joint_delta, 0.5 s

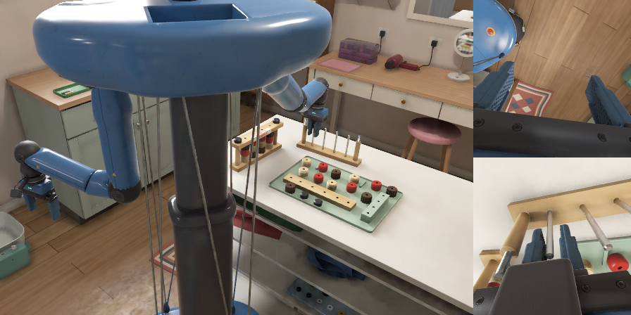R joints 43 45 41 0 -86 7, 518 -623 889, 0 0 -100, -77 -64 0, 22. L joints 62 -9 118 0 -109 -102, 220 471 882, 0 0 -100, 64 77 0, 94. Torso joints 735. Base. Camera -1007 152 1768, 82 -23 -52, -26 -97 2

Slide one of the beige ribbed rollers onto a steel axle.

R495394741500364505500 B500500500
